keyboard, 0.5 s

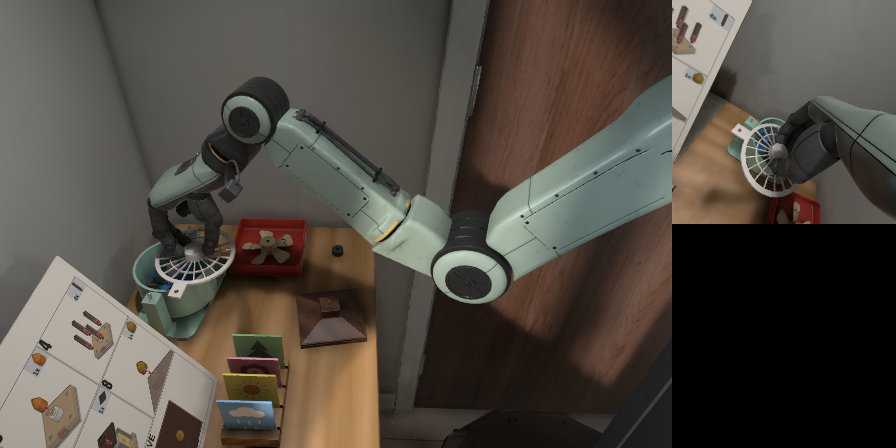R -226 531 571, 0 100 0, -99 1 15, 23, tips 20 34 149, 31 77 150, 8 76 149, -13 51 69. Base. Camera 1426, 0 65 76, 100 0 0

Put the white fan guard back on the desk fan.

> a34 f3 w8 x15
